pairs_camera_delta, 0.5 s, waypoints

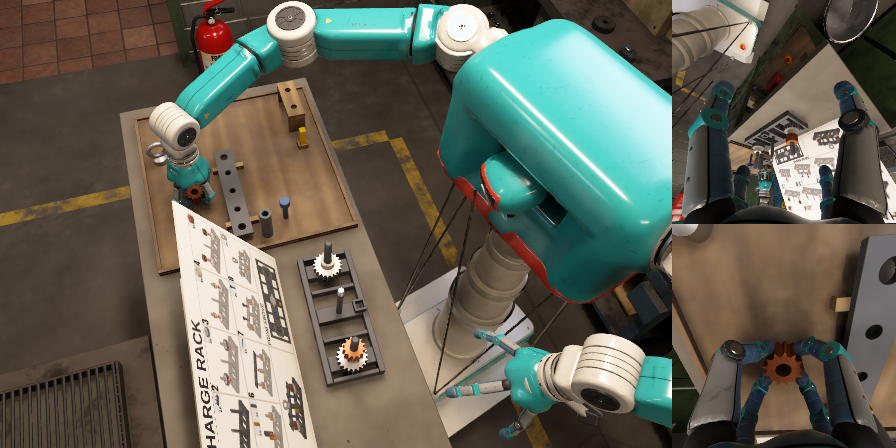R -302 -63 1184, -4 54 84, 85 45 -25, 32, tips 0 -23 123, 23 0 123, 0 22 123, -23 0 123. L 235 238 823, -38 31 87, 19 95 -25, 126, tips 0 73 123, 73 0 123, 0 -73 123, -73 0 123. Camera 1005, 3 -53 -85

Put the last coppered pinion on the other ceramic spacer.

R: position x=+2 y=-8 z=-14 grip=-16 thumb thumb_x=+0 thumb_y=+15 thumb_z=-7 index index_x=-20 index_y=+0 index_z=-10 middle middle_x=+0 middle_y=-21 middle_z=-10 ring ring_x=+22 ring_y=+0 ring_z=-10 | L: position x=+0 y=+0 z=+0
